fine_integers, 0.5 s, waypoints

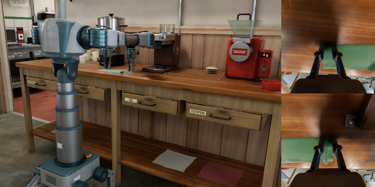R 564 -94 917, 0 0 -100, 6 -100 0, 22. L 553 118 917, 1 0 -100, 6 -100 0, 22. Base. Camera -1061 -1145 1226, 83 49 -25, 51 -86 1
56449,-9407,91688,31401,905,37,2195,55297,11815,91695,-31390,-898,-118,2176,0,0,0

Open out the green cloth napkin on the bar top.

56510,-9060,91524,31393,956,17,1096,55373,11437,91532,-31435,-949,-23,1176,-2,5,1
